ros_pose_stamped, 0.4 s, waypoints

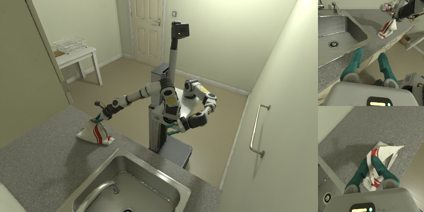R -289 -579 1077, -57 -58 -58, -71 70 0, 3. L 156 -418 1112, -72 -60 -35, -65 76 4, 36. Camera 415 -995 1837, -38 66 -65, 85 52 3
right_pose: {position: {x: -0.2893, y: -0.5792, z: 1.0770}, orientation: {x: 0.345, y: -0.819, z: 0.176, w: 0.424}}
right_gripper: {position: 0.0029}
left_pose: {position: {x: 0.1557, y: -0.4179, z: 1.1123}, orientation: {x: 0.295, y: -0.766, z: 0.185, w: 0.541}}
left_gripper: {position: 0.0357}

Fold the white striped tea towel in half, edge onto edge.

right_pose: {position: {x: -0.2836, y: -0.5846, z: 1.0764}, orientation: {x: 0.341, y: -0.818, z: 0.175, w: 0.428}}
right_gripper: {position: 0.0036}
left_pose: {position: {x: 0.1557, y: -0.4173, z: 1.1126}, orientation: {x: 0.295, y: -0.766, z: 0.185, w: 0.541}}
